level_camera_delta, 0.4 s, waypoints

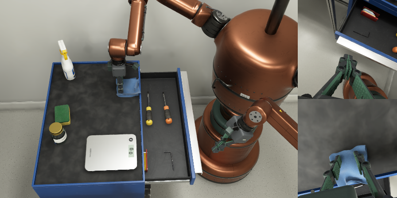R -112 1244 979, 0 100 0, -6 0 100, 40. L 315 1205 616, -42 90 -10, -23 0 97, 0. Camera 1369, 2 81 59, 100 -2 0

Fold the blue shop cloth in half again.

R483502500500499500500 L499500500500500500501
